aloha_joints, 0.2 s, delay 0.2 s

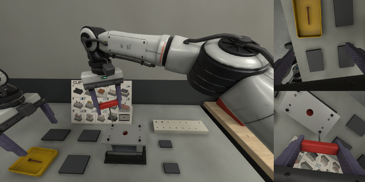R joints 114 -13 -95 52 -65 96 42, 460 114 259, 0 0 -100, -41 91 0, 75. L joints 102 77 -90 109 -83 101 -60, 395 397 177, 0 0 -100, 100 -4 0, 128. Torso joints 394. Base. Camera 160 -1 526, 86 -1 -51, -1 -100 0
[1.789, 1.351, -1.567, 1.909, -1.453, 1.755, -1.041, 1.00, 1.989, -0.231, -1.654, 0.914, -1.139, 1.678, 0.731, 0.59, 0.394, 0.000, 0.000, 0.000]

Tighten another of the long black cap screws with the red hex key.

[1.789, 1.351, -1.567, 1.909, -1.453, 1.755, -1.041, 1.00, 1.957, -0.234, -1.589, 0.899, -1.205, 1.716, 0.015, 0.51, 0.394, 0.000, 0.000, 0.000]
